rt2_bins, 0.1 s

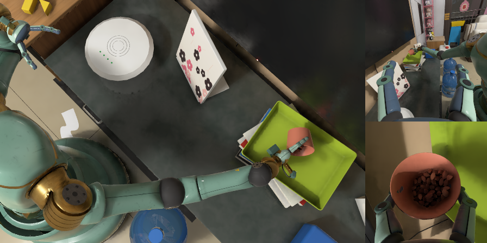R 667 -478 586, 92 -16 -36, -36 3 -93, 67, tips 0 -40 97, 0 38 97. L 331 125 847, 21 -98 -7, -97 -20 -16, 83, tips 0 50 96, 0 -49 97. Camera 314 -349 1608, 15 15 -98, 71 -71 0

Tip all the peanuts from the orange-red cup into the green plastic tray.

0 128 126 127 138 125 123 96 128 128 128 128 128 128 128 128 128 128 128 128 0 128 128 128 128 128 128
